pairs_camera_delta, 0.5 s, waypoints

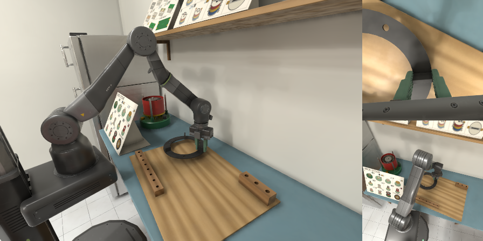R 104 144 858, 5 92 38, 85 17 -51, 33. Base. Camera 520, -4 -92 -39

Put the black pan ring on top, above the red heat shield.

position x=-72 y=-172 z=+67 rotation rx=+0.3 ry=-0.2 rz=+0.5 grip=-9 | base forward=+0 left=+0 turn_left=+0.0
